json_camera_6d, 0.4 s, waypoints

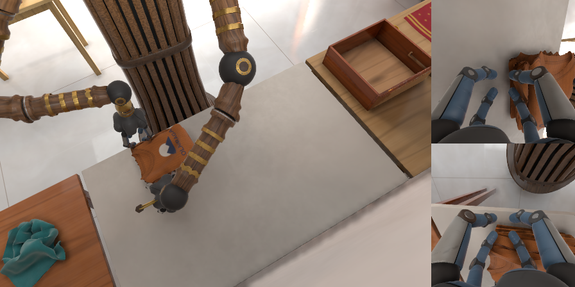R -333 -28 1175, -4 50 86, 96 26 -11, 44, tips 0 -32 179, 32 0 179, 1 32 178, -32 0 179. L -190 186 1079, -25 11 96, -92 -35 -19, 44, tips 0 31 179, 32 0 179, 0 -32 179, -32 0 179. Base. Camera 1855, -7 -42 -90
{"right": {"position": [-0.333, -0.028, 1.175], "rotation": [0.275, -0.825, 0.493, 0.961, 0.256, -0.109], "gripper": 0.044, "thumb": [0.000, -0.032, 0.179], "index": [0.032, 0.000, 0.179], "middle": [0.001, 0.032, 0.178], "ring": [-0.032, 0.000, 0.179]}, "left": {"position": [-0.190, 0.186, 1.079], "rotation": [-0.318, 0.929, -0.192, -0.915, -0.353, -0.193], "gripper": 0.044, "thumb": [0.000, 0.031, 0.179], "index": [0.032, 0.000, 0.179], "middle": [0.000, -0.032, 0.179], "ring": [-0.032, 0.000, 0.179]}, "base": [0.000, 0.000, 0.000]}

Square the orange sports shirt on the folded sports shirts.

{"right": {"position": [-0.331, -0.024, 1.172], "rotation": [0.276, -0.822, 0.498, 0.961, 0.251, -0.118], "gripper": 0.045, "thumb": [0.000, -0.032, 0.179], "index": [0.033, 0.000, 0.179], "middle": [-0.001, 0.033, 0.179], "ring": [-0.033, 0.000, 0.179]}, "left": {"position": [-0.194, 0.178, 1.079], "rotation": [-0.320, 0.928, -0.190, -0.915, -0.355, -0.194], "gripper": 0.045, "thumb": [0.000, 0.032, 0.179], "index": [0.032, 0.000, 0.179], "middle": [0.000, -0.032, 0.179], "ring": [-0.032, 0.000, 0.179]}, "base": [0.000, 0.000, 0.000]}
